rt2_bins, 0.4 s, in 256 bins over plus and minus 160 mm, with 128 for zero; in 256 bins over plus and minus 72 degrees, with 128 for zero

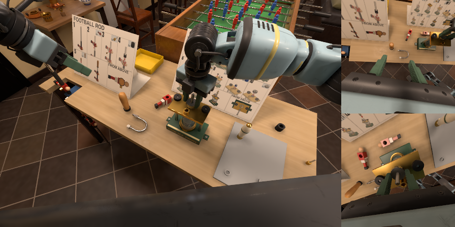R 507 -114 181, 0 0 -100, -73 -69 0, 37. L 543 207 324, 35 -36 -87, -71 -71 0, 60. Base. Camera 175 -7 580, 58 -6 -81, -10 -100 0

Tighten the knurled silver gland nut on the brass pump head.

0 128 128 128 128 128 71 190 128 128 128 128 128 128 117 128 128 128
